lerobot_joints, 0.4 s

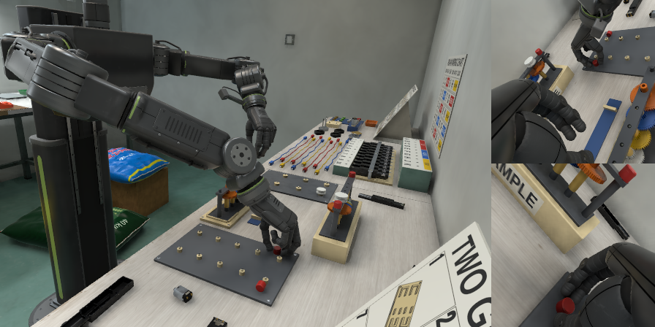R joints 88 28 -116 69 -113 35 -129, 670 -151 18, 0 0 -100, 98 18 0, 16, tips 12 25 104, 20 54 105, 6 54 105, -9 33 56, -18 33 50. L joints 83 42 -87 110 67 -56 43, 518 50 137, -8 -11 -99, -84 54 0, 18, tips 13 -24 104, 20 -55 106, 5 -55 105, -8 -34 55, -18 -33 50. Torso joints 662. Base. Camera 829 -677 377, -39 86 -33, 90 43 6
{"right_j1.pos": 88.0, "right_j2.pos": 27.6, "right_j3.pos": -115.8, "right_j4.pos": 69.3, "right_j5.pos": -113.0, "right_j6.pos": 35.5, "right_j7.pos": -129.0, "right_grip.pos": 20, "right_thumb_x.pos": 12.3, "right_thumb_y.pos": 25.1, "right_thumb_z.pos": 104.1, "right_index_x.pos": 19.8, "right_index_y.pos": 54.3, "right_index_z.pos": 104.9, "right_middle_x.pos": 5.7, "right_middle_y.pos": 53.8, "right_middle_z.pos": 104.8, "right_ring_x.pos": -8.6, "right_ring_y.pos": 33.4, "right_ring_z.pos": 55.6, "right_little_x.pos": -18.1, "right_little_y.pos": 33.3, "right_little_z.pos": 50.4, "left_j1.pos": 83.4, "left_j2.pos": 41.7, "left_j3.pos": -87.4, "left_j4.pos": 109.8, "left_j5.pos": 66.6, "left_j6.pos": -56.3, "left_j7.pos": 43.4, "left_grip.pos": 22, "left_thumb_x.pos": 12.5, "left_thumb_y.pos": -24.2, "left_thumb_z.pos": 104.4, "left_index_x.pos": 19.8, "left_index_y.pos": -54.7, "left_index_z.pos": 105.6, "left_middle_x.pos": 5.4, "left_middle_y.pos": -54.8, "left_middle_z.pos": 105.4, "left_ring_x.pos": -8.2, "left_ring_y.pos": -34.0, "left_ring_z.pos": 55.4, "left_little_x.pos": -17.9, "left_little_y.pos": -32.9, "left_little_z.pos": 49.8, "t1.pos": 661.8, "forward.pos": 0.0, "left.pos": 0.0, "turn_left.pos": 0.0}

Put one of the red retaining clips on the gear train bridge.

{"right_j1.pos": 88.0, "right_j2.pos": 27.6, "right_j3.pos": -115.8, "right_j4.pos": 69.2, "right_j5.pos": -113.0, "right_j6.pos": 35.5, "right_j7.pos": -129.1, "right_grip.pos": 8, "right_thumb_x.pos": 12.4, "right_thumb_y.pos": 29.3, "right_thumb_z.pos": 104.1, "right_index_x.pos": 19.8, "right_index_y.pos": 49.2, "right_index_z.pos": 104.9, "right_middle_x.pos": 5.7, "right_middle_y.pos": 47.3, "right_middle_z.pos": 104.9, "right_ring_x.pos": -8.6, "right_ring_y.pos": 33.4, "right_ring_z.pos": 54.9, "right_little_x.pos": -17.7, "right_little_y.pos": 33.3, "right_little_z.pos": 49.8, "left_j1.pos": 83.4, "left_j2.pos": 41.7, "left_j3.pos": -87.4, "left_j4.pos": 109.8, "left_j5.pos": 66.6, "left_j6.pos": -56.3, "left_j7.pos": 43.4, "left_grip.pos": 22, "left_thumb_x.pos": 12.6, "left_thumb_y.pos": -24.3, "left_thumb_z.pos": 104.4, "left_index_x.pos": 19.8, "left_index_y.pos": -54.9, "left_index_z.pos": 105.7, "left_middle_x.pos": 5.4, "left_middle_y.pos": -54.6, "left_middle_z.pos": 105.5, "left_ring_x.pos": -8.2, "left_ring_y.pos": -34.1, "left_ring_z.pos": 55.1, "left_little_x.pos": -17.9, "left_little_y.pos": -33.0, "left_little_z.pos": 50.1, "t1.pos": 661.8, "forward.pos": 0.0, "left.pos": -0.1, "turn_left.pos": 0.0}
